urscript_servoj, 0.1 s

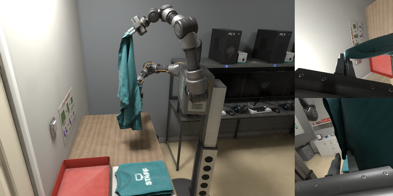R joints 85 39 -113 104 6 45 -110, 438 -32 418, -36 93 -10, 93 37 0, 19. L joints 166 3 -110 77 -68 27 -119, 515 17 909, 81 -14 -57, -52 27 -81, 3. Torso joints 920. Base. Camera 332 1342 1025, 3 -92 -39, -100 -4 2
servoj([1.4845, 0.6782, -1.9802, 1.8199, 0.1110, 0.7828, -1.9273]) # right
rq_move(211) # right
servoj([2.8916, 0.0498, -1.9203, 1.3461, -1.1815, 0.4631, -2.0688]) # left
rq_move(249) # left
set_torso([0.920])
set_base([0.000, 0.000, 0.0000])

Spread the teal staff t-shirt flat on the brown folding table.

servoj([1.4825, 0.6710, -1.9804, 1.8146, 0.1099, 0.7875, -1.9292]) # right
servoj([2.8923, 0.0503, -1.9194, 1.3471, -1.1812, 0.4620, -2.0679]) # left
rq_move(255) # left
